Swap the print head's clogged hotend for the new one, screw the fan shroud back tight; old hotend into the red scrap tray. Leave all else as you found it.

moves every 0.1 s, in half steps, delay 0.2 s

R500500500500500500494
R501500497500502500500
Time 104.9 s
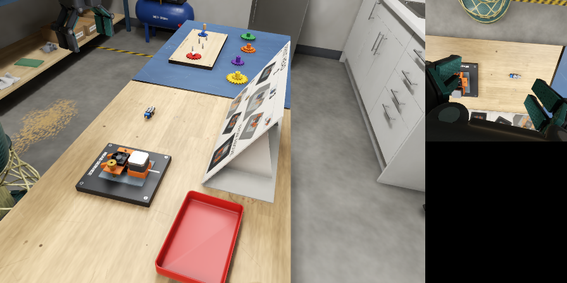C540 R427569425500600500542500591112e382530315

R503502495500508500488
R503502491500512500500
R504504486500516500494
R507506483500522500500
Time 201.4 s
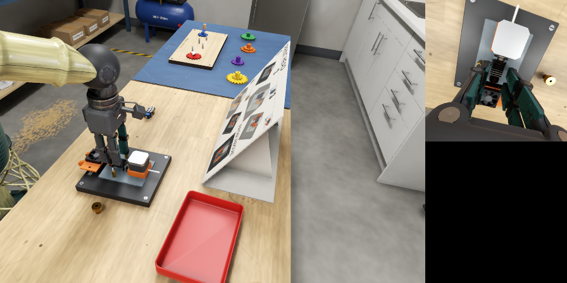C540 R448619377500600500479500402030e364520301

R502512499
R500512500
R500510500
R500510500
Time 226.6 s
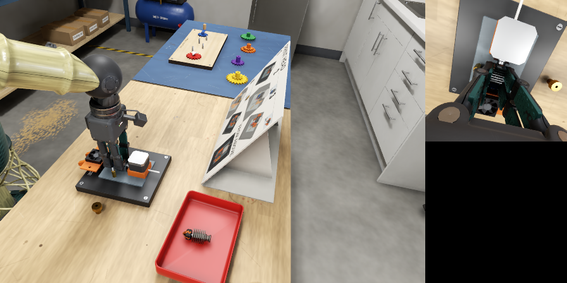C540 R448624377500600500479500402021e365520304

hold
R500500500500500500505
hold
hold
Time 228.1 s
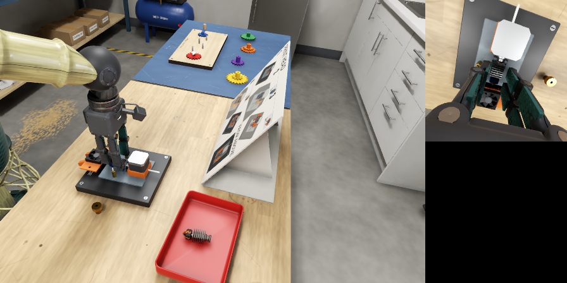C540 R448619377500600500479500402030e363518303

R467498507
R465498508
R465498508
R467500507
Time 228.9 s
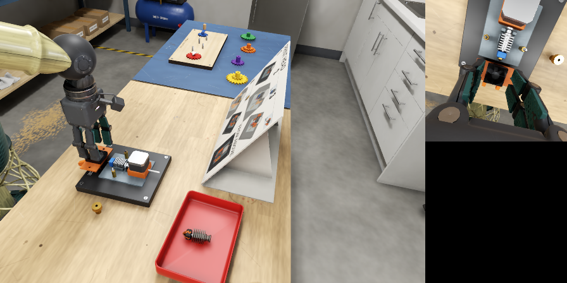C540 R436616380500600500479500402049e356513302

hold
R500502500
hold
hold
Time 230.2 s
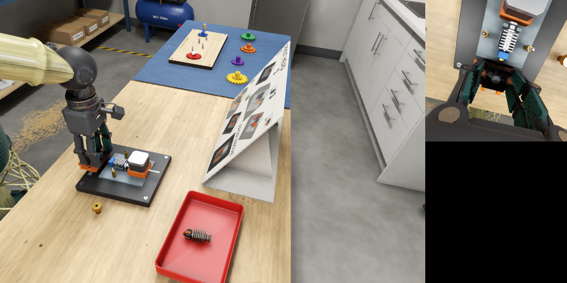C540 R435622380500600500479500402049e358515302

R500500500
hold
hold
R500498500500500500494
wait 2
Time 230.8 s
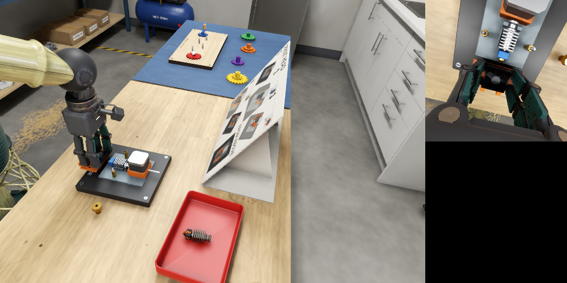C540 R435623380500600500479500402049e358515302

hold
R501500502500500500495
hold
R500500500500500500492
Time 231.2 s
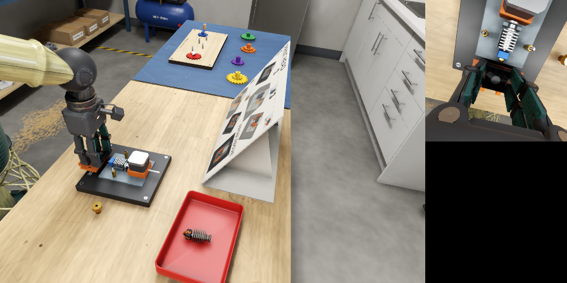C540 R435623380500600500479500402043e358515302

hold
hold
hold
R500496500
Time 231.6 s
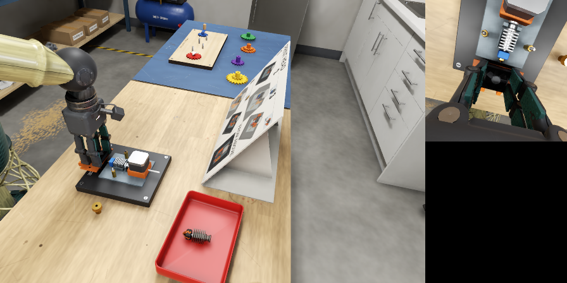C540 R435623380500600500479500402039e358515302

R500490500500500500504
R498482501
R499478503
R501474502
R504472499
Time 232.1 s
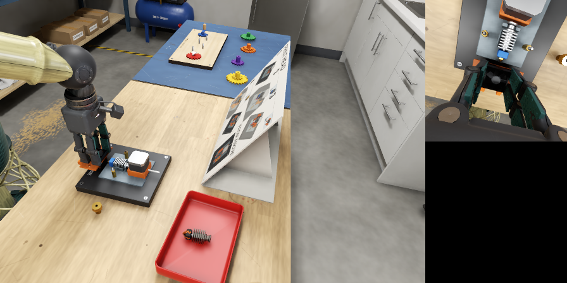C540 R435621380500600500479500402039e357514302

R511472496
R520478497
R530488496
R534498495
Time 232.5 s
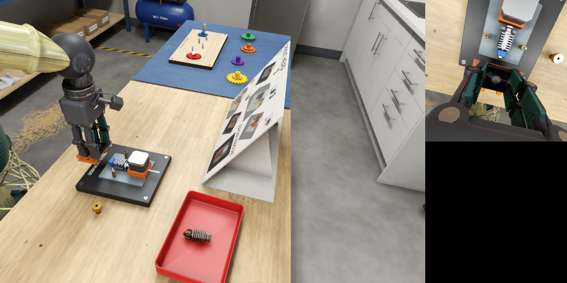C540 R436615380500600500479500402039e356513301

R535500492
R536500494
R534500495
R532502495
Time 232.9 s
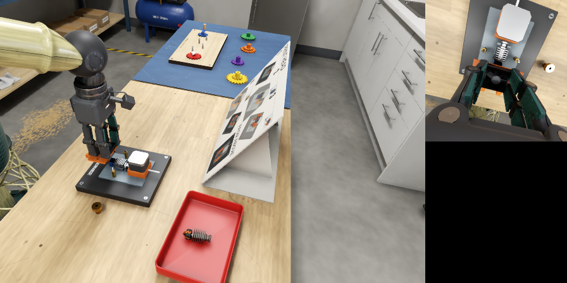C540 R443613378500600500479500402039e359516302

R524508496
R514514497
R504514499
R500510500
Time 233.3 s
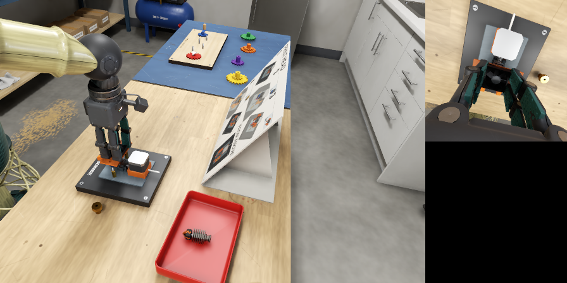C540 R450614377500600500479500402039e363518303

R500506500
hold
hold
hold
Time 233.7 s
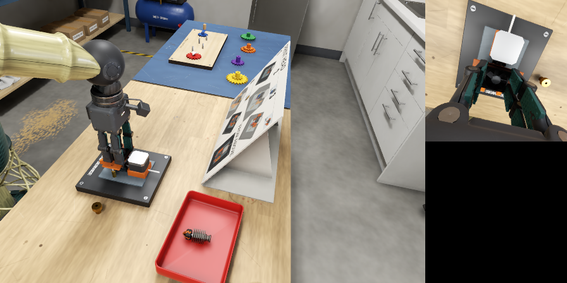C540 R451616377500600500479500402039e364519303

hold
R500500500
R500502500
R500504500
R500504500
R498504501
R498504501
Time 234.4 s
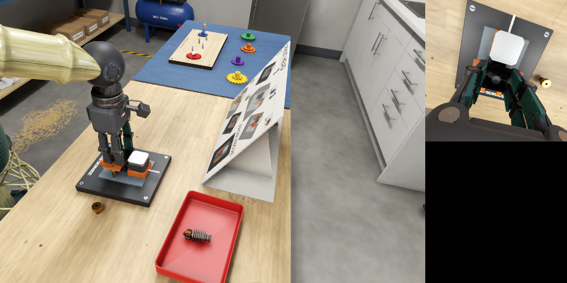C540 R451617377500600500479500402039e364519303

R500504500
R500504500
R499504503
R499504503
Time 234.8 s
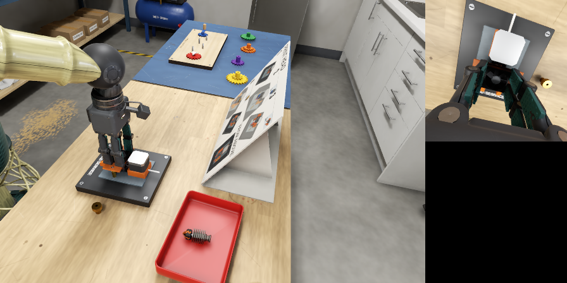C540 R451618377500600500479500402039e365519303

R498504501
hold
R500504500
R500504500
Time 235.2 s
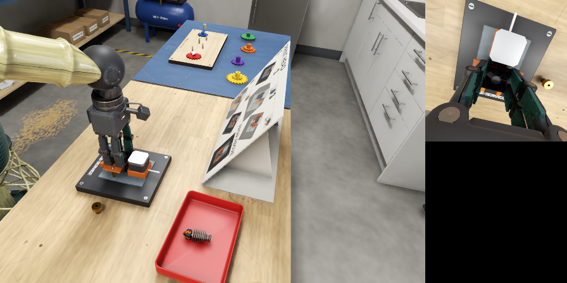C540 R451619377500600500479500402039e365520303

R500504500
R500502500
R500502500
R501502502
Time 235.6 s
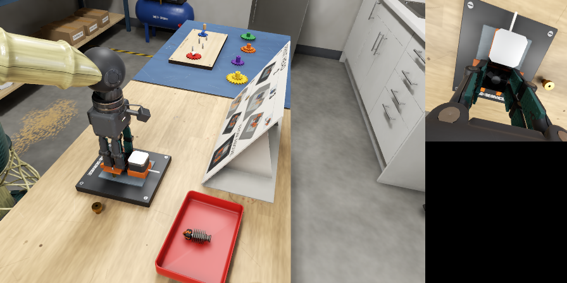C540 R451620377500600500479500402039e365520303

hold
R500502500
hold
R500504500
hold
R500500500
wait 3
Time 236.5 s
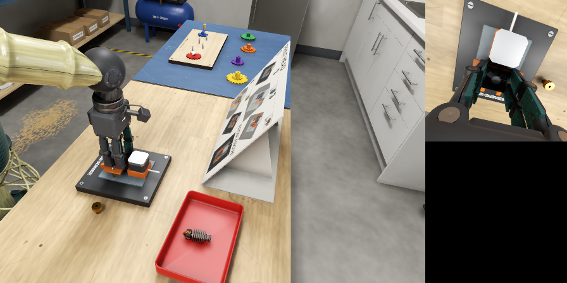C540 R451620377500600500479500402039e365520303

hold
hold
R500500500500500500514
R500500500500500500504
R500500500500500500503
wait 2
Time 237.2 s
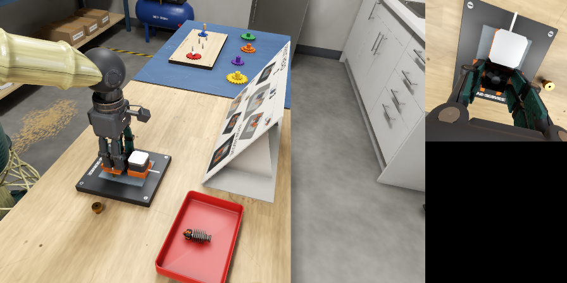C540 R451620377500600500479500402043e365520303

hold
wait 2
R499492503
R499484503
R498476501
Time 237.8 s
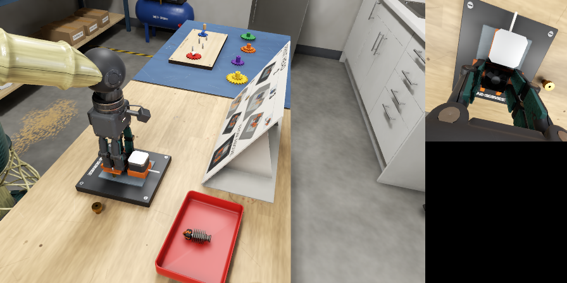C540 R451620377500600500479500402047e365520303

R499470496
R496472482
R492478465
R490490453
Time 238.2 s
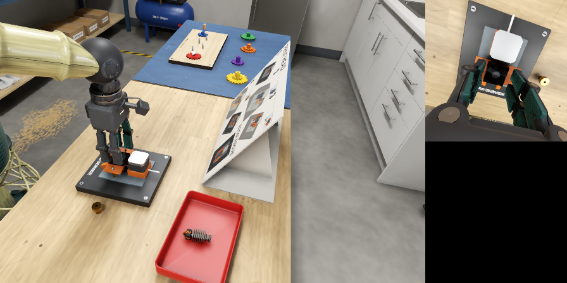C540 R450614376500600500479500402047e364519303

R490498446
R492502444
R492502444500500500486
R490502444
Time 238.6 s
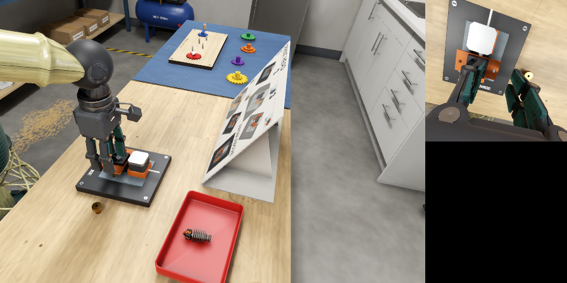C540 R448613365500600500479500402047e358519296

R488504445
R488510447
R490516451
R492528465
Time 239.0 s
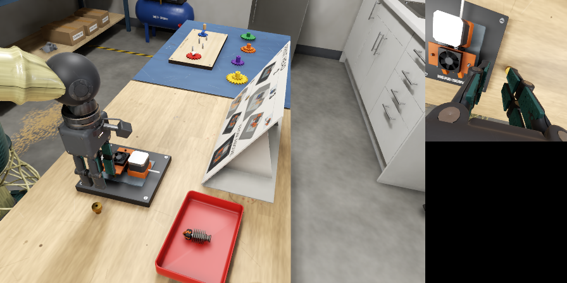C540 R446613353500600500479501402033e352520287

R496538480
R498540494
R500534500
R500526500
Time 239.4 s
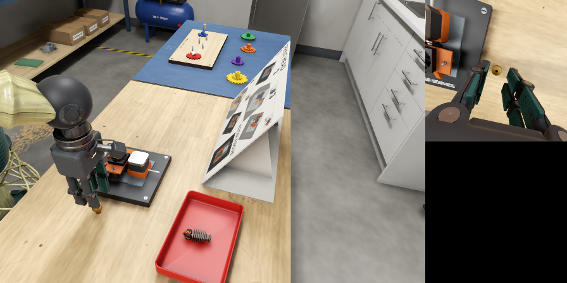C540 R444620346500600500479500402033e350523282

R500518500
R499508503
R499502503
hold
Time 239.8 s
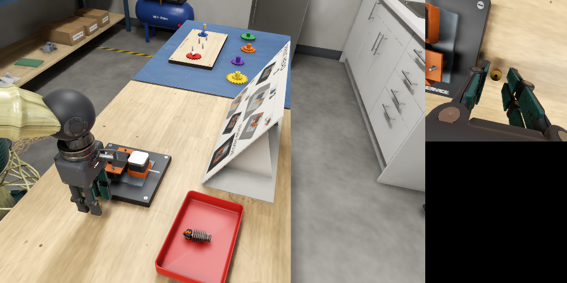C540 R444626346500600500479500402033e352525282

hold
R500502500500500500495
R500504500
R502508499
R502510499
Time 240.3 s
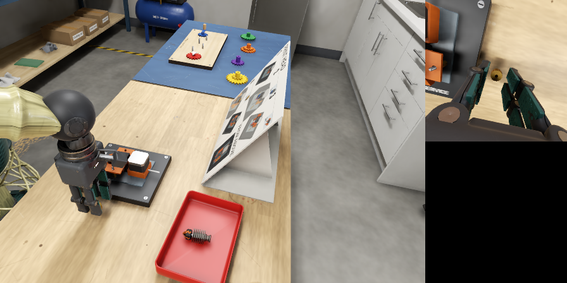C540 R444626346500600500479500402029e352525282

R500512500
R500512500
R500510500
R502506499
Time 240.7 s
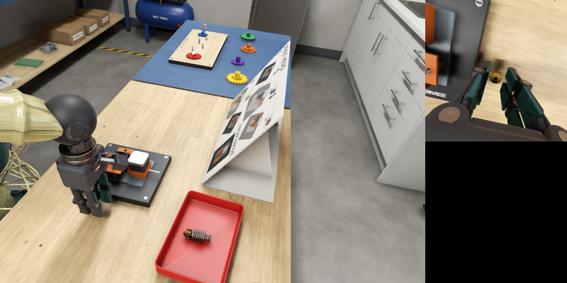C540 R444628346500600500479500402028e353526281

hold
hold
hold
R501500502500500500495
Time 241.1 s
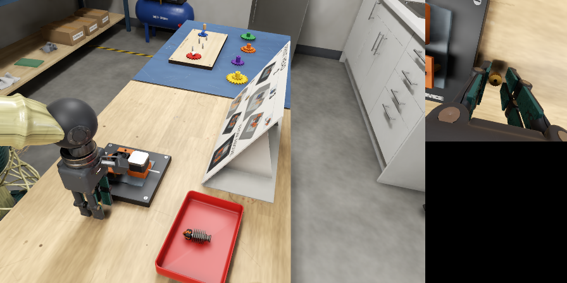C540 R445630346500600500479500402028e354526281

hold
hold
hold
R498500501500500500495
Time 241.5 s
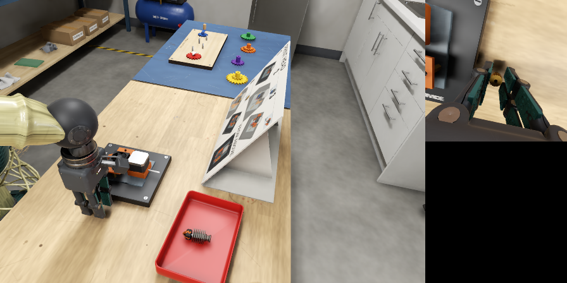C540 R445630346500600500479500402023e354527281

hold
R500500500
hold
R500500500500500500491
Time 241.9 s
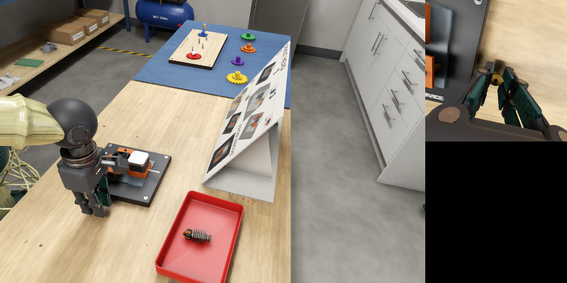C540 R444630346500600500479500402019e354526281

hold
hold
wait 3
R500494500
R498486501
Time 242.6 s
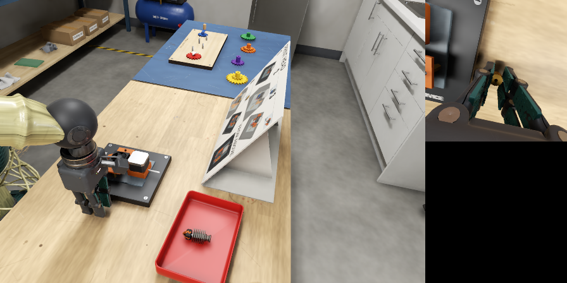C540 R444630346500600500479500402017e354527281

R498478501
R500472500
R501464502
R501458502
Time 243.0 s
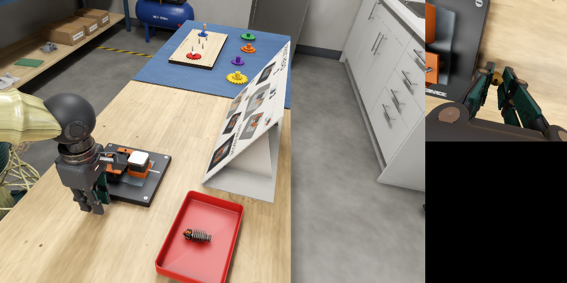C540 R444626346500600500479500402017e352526281

R501454504
R503454508
R503458520
R505464532
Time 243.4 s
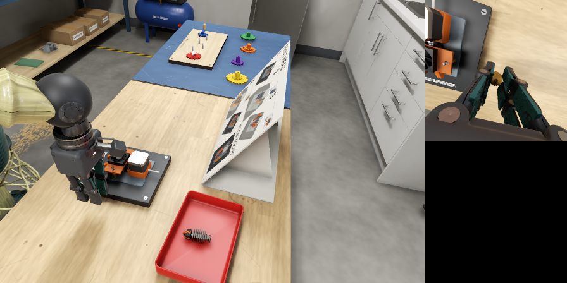C540 R445617346500600500479500402017e350523282

R508478542
R510490547
R510496549
R510498547
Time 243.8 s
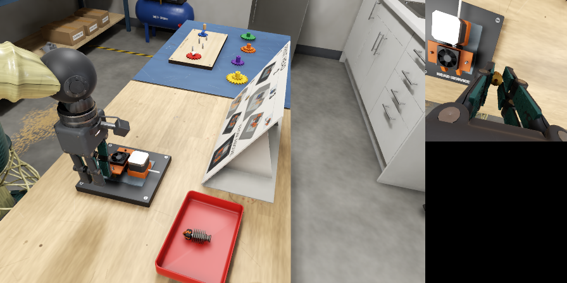C540 R446610354500600500479500402017e351520286

R509500546
R508500544
R507506533
R503512522
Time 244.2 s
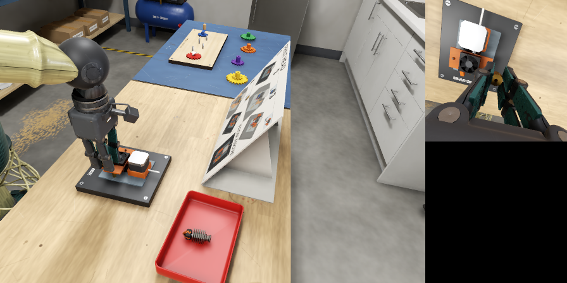C540 R448610364500600500479500402017e356519293

R501516510
R501514502
hold
R500502500
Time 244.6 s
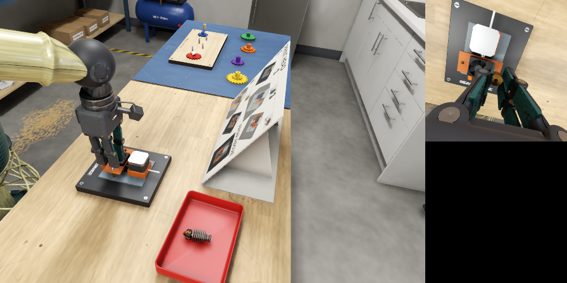C540 R449613368500600500479500402017e359519297

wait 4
R499500503
hold
hold
R500502500
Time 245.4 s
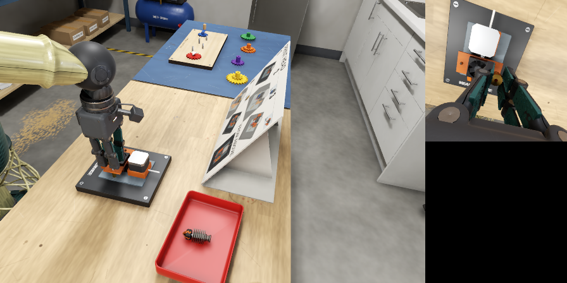C540 R449614368500600500479500402017e360519296

R498504501
hold
R500502500
R500502500
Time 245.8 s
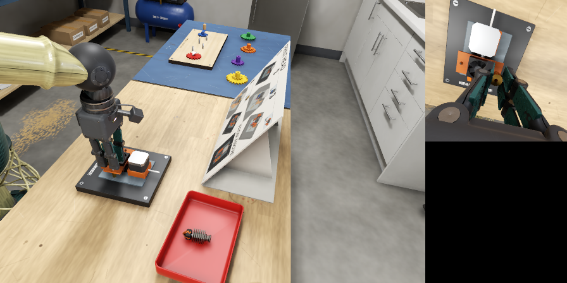C540 R449614368500600500479500402017e360519296

hold
hold
R501502502
R500504500
R498504501
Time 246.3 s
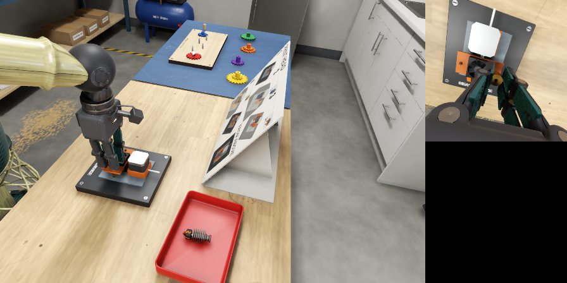C540 R449615368500600500479500402017e360520296

R498502501
R498502501
hold
R500500500
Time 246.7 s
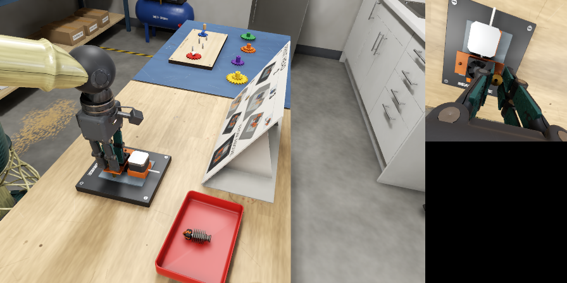C540 R449616368500600500479500402017e360520296

hold
hold
hold
hold
hold
R498500501
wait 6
R500500500500504500500
R500500500500516500500
R500500500500526500500
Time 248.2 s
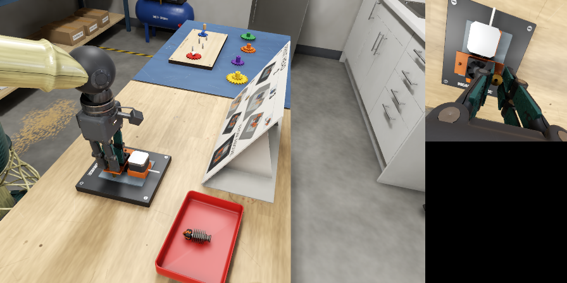C540 R449616368500600500479500402017e360520296

R498500501500530500500
R498500501500530500500
R499500503501530502500
R499500503501530502500
